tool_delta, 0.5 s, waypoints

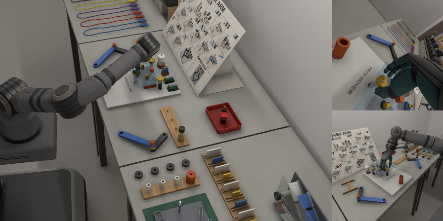R -73 1064 1270, 0 100 0, -33 0 94, 36, tips 13 15 105, 18 64 106, 3 63 105. Camera 1134, 3 71 71, 100 -4 0

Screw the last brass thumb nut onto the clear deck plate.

R500500506500500500493t500505500i500495500m500496500
